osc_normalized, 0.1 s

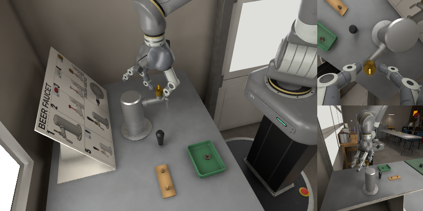R 433 -193 180, 0 0 -100, 50 -87 0, 37, tips 0 -32 176, 30 124 157, 0 29 178, -30 123 159. Camera 647 355 678, -25 -67 -70, -91 41 -6

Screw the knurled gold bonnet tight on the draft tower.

[0.002, 0.001, 0.000, 0.000, 0.000, 0.000, 0.59, 0.000, 0.032, 0.001, 0.000, 0.000, 0.000, 0.000, -0.031, 0.000, 0.000, 0.000, 0.000]
